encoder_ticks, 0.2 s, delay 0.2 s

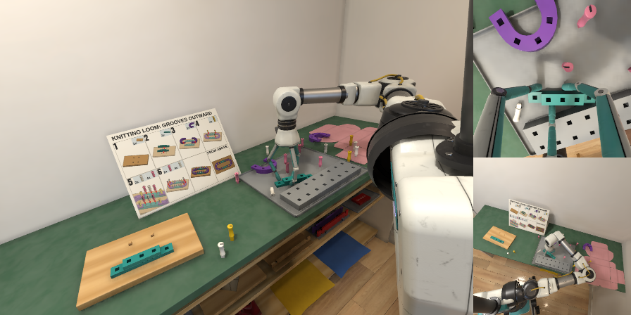R joints 108 94 -93 123 -89 94 17, 379 -393 818, 0 0 -100, -98 -21 0, 49, tips 0 -31 199, 27 15 200, -27 15 199. Torso joints 206. Base. Camera 159 288 1271, 48 -76 -44, -87 -49 -11
3277,3116,985,3443,1039,3112,2236,49,0,-31,199,27,15,200,-27,15,199,206,0,0,2048

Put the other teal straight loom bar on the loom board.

3277,3117,985,3443,1039,3112,2236,34,0,-21,199,19,11,199,-23,13,199,206,0,0,2048
